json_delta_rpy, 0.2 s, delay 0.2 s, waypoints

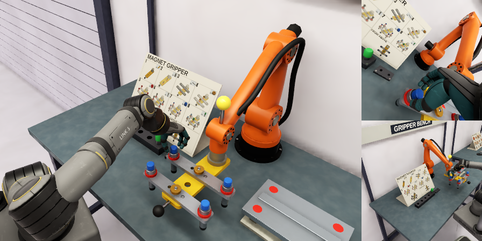R 456 -44 191, 0 0 -100, 100 -3 0, 33, tips 12 16 105, 17 62 105, 3 62 105. Base. Camera 105 -602 782, 45 67 -60, 83 -55 1

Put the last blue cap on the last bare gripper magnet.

{"arm": {"position": {"x": -0.3, "y": 0.2, "z": -0.8}, "grip": 0.33, "thumb": {"thumb_x": 0.0, "thumb_y": 7.0, "thumb_z": 0.0}, "index": {"index_x": 0.0, "index_y": -5.0, "index_z": 0.0}, "middle": {"middle_x": 0.0, "middle_y": -5.0, "middle_z": 0.0}}, "base": {"forward": 0.2, "left": -0.2, "turn_left": 0.0}}
